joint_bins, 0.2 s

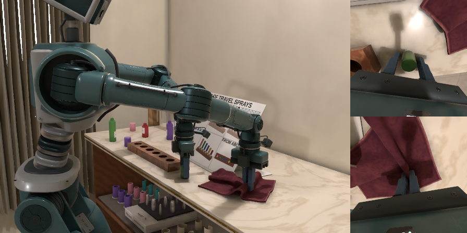R joints 81 7 -106 52 -87 71 3, 567 -56 24, 0 0 -100, 68 -73 0, 6. L joints 81 34 -109 110 74 -69 -98, 383 111 22, 1 -2 -100, 4 -100 2, 46. Torso joints 409. Base. Camera 193 -1227 497, 11 97 -20, 99 -12 0

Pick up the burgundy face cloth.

128 128 128 128 128 128 128 15 139 132 135 138 140 117 128 106 128 128 128 128
